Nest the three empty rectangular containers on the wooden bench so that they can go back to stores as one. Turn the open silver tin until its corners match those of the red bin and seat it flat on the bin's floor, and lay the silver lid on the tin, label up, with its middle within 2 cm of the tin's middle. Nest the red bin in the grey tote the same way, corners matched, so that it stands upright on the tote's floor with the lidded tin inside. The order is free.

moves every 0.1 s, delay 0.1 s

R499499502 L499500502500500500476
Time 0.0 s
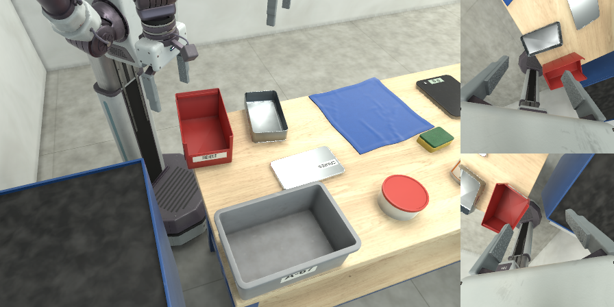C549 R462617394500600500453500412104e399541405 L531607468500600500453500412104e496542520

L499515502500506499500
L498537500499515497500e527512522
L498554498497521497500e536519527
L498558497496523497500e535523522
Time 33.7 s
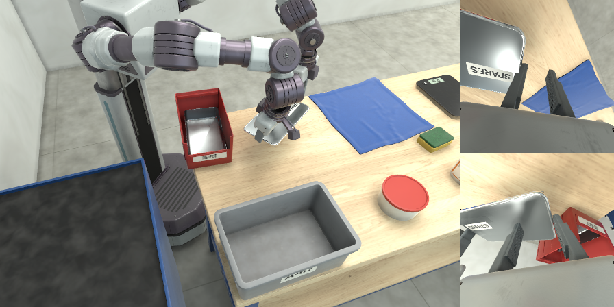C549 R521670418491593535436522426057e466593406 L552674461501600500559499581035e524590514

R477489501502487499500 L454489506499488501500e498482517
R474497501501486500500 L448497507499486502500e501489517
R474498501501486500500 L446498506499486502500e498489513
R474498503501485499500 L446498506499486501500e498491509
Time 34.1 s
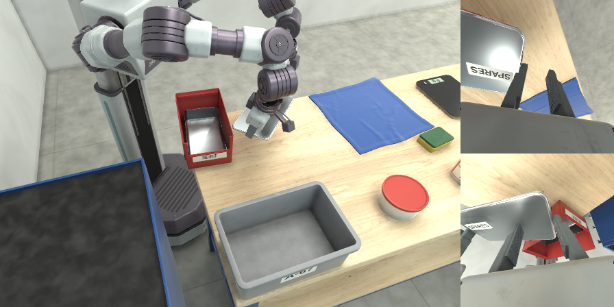C549 R512666416485593533450522416057e461586406 L536670464501600501544499590035e522582521

R474498503502485499500 L446498505499486501500e498494505
R474498504502485500500 L447498504499486501500
R474499504502486500500 L447499503499486502500
R475499504501486500500 L447498502499486502500
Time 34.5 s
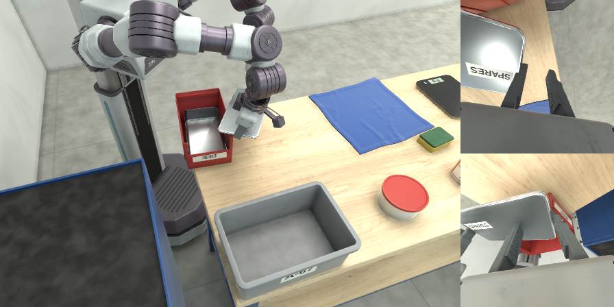C549 R502666416478593530468522408057e456582403 L515670468502600501525499597035e522578525

R475498504501486500500 L447498500499486501500
R474498505502485500500 L447498500498486501500
R474498506502485500500 L447499499498486501500e491496484
R474499507502486500500 L448498498498486501500
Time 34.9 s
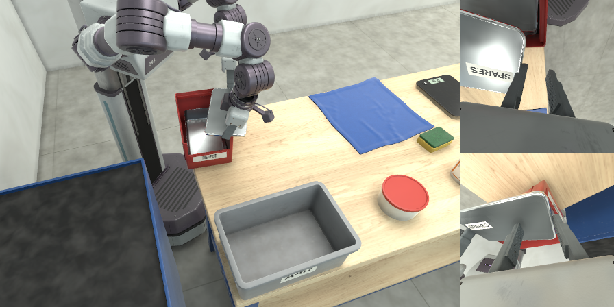C549 R492665416473593525487522403057e451579401 L495670469501600501506499600035e520578521

R474499507502486500500 L448498498499486501500
R474499507502486500500 L448498497499486501500
R476498508502486501500 L452499496499487501500
R483498507502491501500 L468499496498491501500
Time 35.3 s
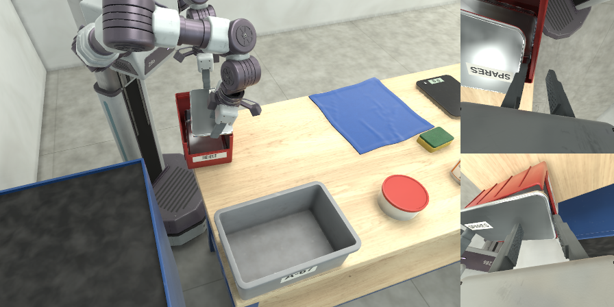C549 R482665417469593519506522403057e446576399 L475669470501600501486499599035e513575512

hold
hold
hold
L500499498
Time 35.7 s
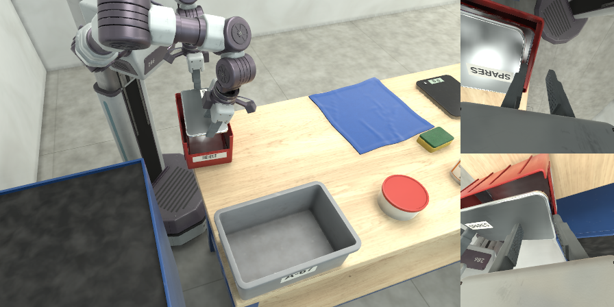C549 R480665417467593517511522403057e445575399 L469670470500600501481499598035e510575507

hold
hold
hold
hold
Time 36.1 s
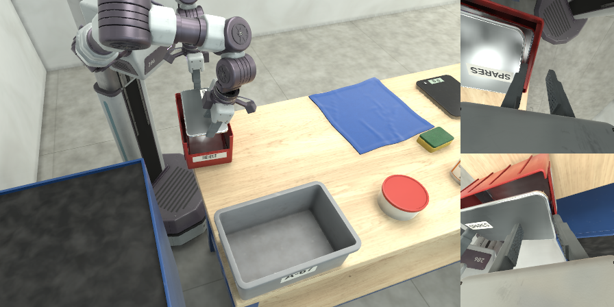C549 R480665417467593517511522403057e445575399 L469670469500600501481499598035e510575507

R499501505 L501500498
R499510505501499500500 L500508497499499499500
R499519505 L499518497
R498527504e509517494 L499527496
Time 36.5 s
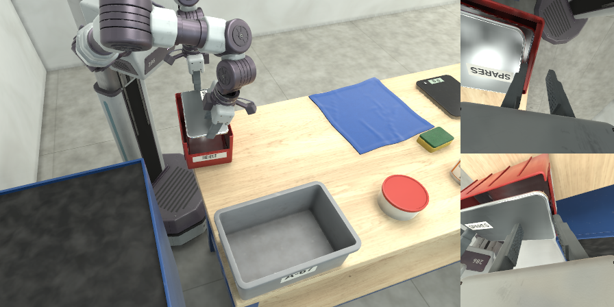C549 R480668417467593517512522403057e445575398 L469672470500600502480498598035e510576507

R498529504e509518493 L500529497498499500500
R498527505e508518493 L500527498
R498521506502500500500e507516494 L500523498
R498515506 L500519498
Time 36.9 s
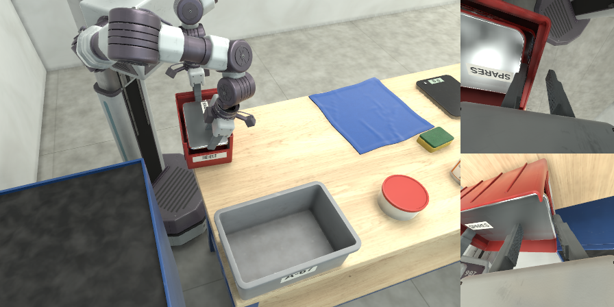C549 R480679417467593517512522403057e448582396 L469683469500600501480499598035e512584501

R498510505 L500515498
R498507505 L501511498
R498505505e504510497 L501508498
R499502503e503510496 L501504500
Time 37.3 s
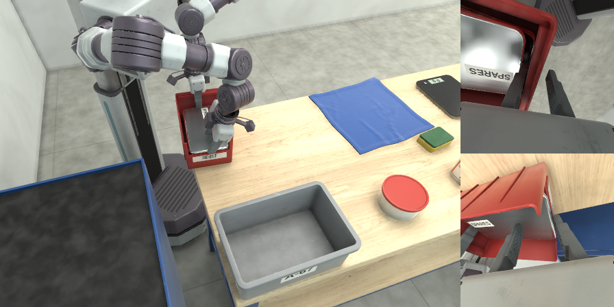C549 R480683417467593517512522403057e449585394 L469689469500600501480499598035e513589498

R499501501e502509496 L500500501
R499501501e502507498 L500497502
R499500501 L499494502
R499499501 L499487502
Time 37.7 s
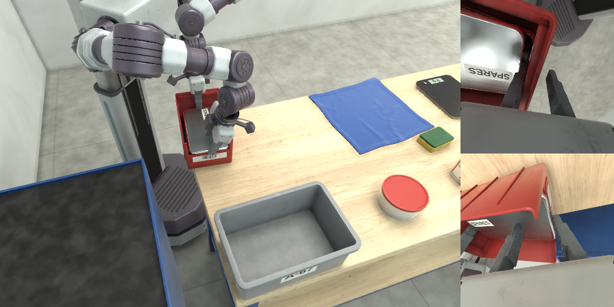C549 R480683417467593518512523403056e449587393 L469690469500600500480500598036e513590497

L500480502e498483510
R498499504 L500475502e497479513
R498499507 L500472501
R498499509 L499469501
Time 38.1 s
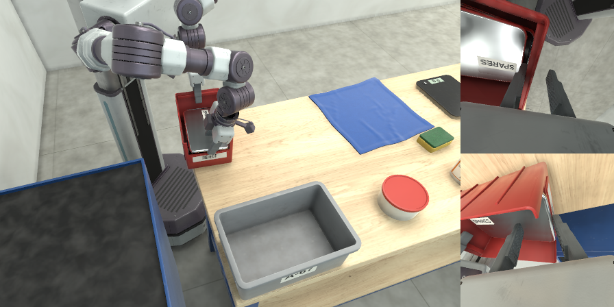C549 R480683417467593518512523404056e449588393 L469682470500600500480500598036e512584501

R498499508 L499470501
R499498504 L499475501
R500496499 L499482501
R500496498 L500490501
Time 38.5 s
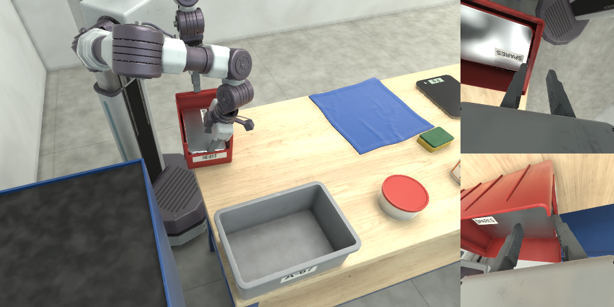C549 R479683419467593518512523404056e449588393 L469671469500600500480500598036e510576507

hold
hold
hold
L499500502
L502498504
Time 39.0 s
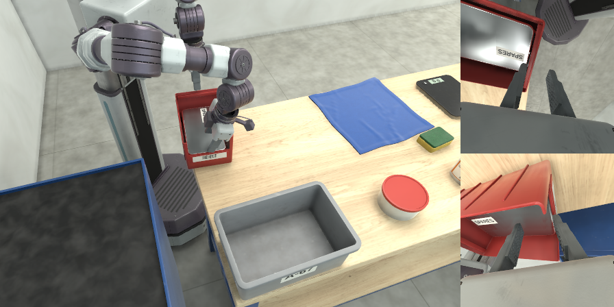C549 R479682418467593518512523404056e449587393 L469669469500600500480500598036e510574508

R499495501 L517490514
R499491504499500499524 L533480526
R495488520495500491500 L543475534
R490488537490500483500 L544475536e515491561
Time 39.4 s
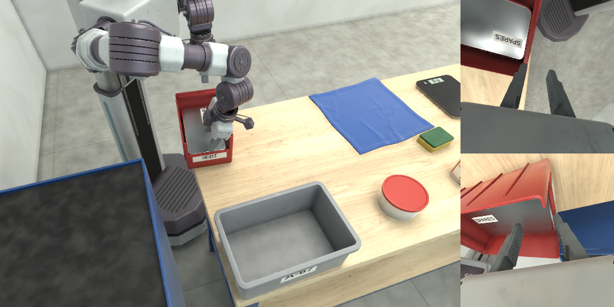C549 R479681419468593517512522403060e448586393 L478664475500600500480500598036e514573517

R485493547487500477500 L543475535e509491559
R485499547487500476500 L539476531e499487555
R490502532493500484500 L526484520e495489535
R496501514
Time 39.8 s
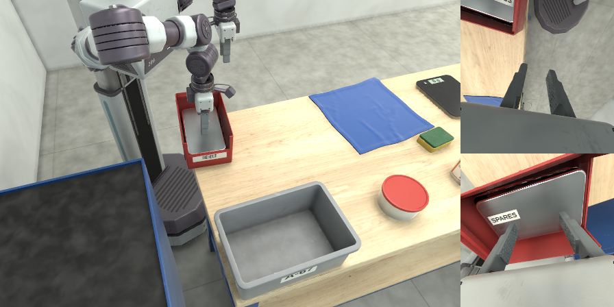C549 R474679437498600500516500401080e442580393 L495654488500600499479501598036e518568542

R500500501 L502499500
hold
R498500499500500500500
hold
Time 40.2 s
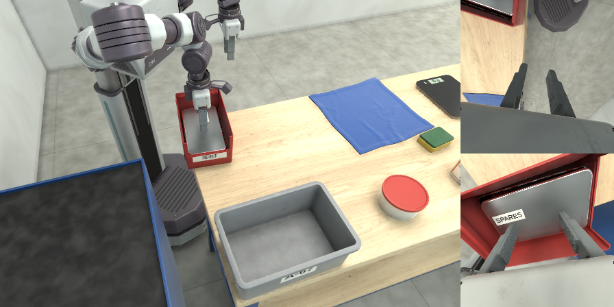C549 R474679438500600500516500401080e443579394 L496654489500600500480500598036e517567545

hold
hold
L499500500
R500500499 L500500499
